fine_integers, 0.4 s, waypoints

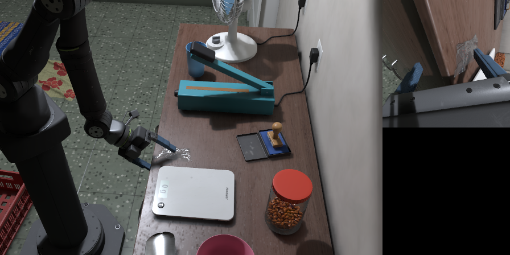R 395 255 798, 53 57 -63, 43 46 77, 110. Camera 1104 -221 1759, -55 46 -70, 64 77 0
39506,25505,79838,9509,24036,11420,10979

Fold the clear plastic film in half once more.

39635,25661,78238,9511,24038,11430,10979
